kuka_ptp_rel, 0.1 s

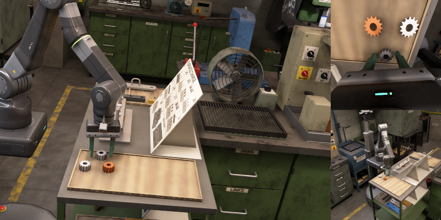R joints 26 38 93 0 49 54, 448 -265 30, 0 0 -100, -99 -17 0, 56. Torso joints 480. Base. Camera 540 -1416 737, 9 91 -41, 99 -3 13

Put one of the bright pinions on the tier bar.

PTP_REL {A1 0.07, A2 0.18, A3 0.02, A4 0.00, A5 -0.21, A6 -0.07}
